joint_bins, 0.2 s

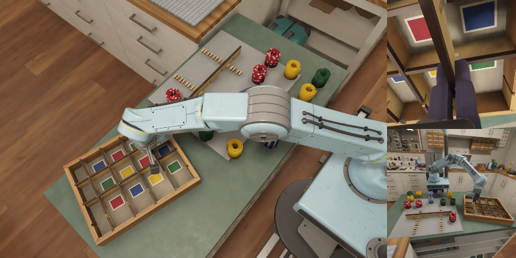R joints -37 61 -5 58 -15 71 29, 622 380 93, 2 0 -100, -28 -96 0, 4. Torso joints 528. Base. Camera 259 502 910, 34 -29 -89, -75 -66 -7

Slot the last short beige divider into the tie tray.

127 128 127 131 129 124 130 0 128 128 128 128
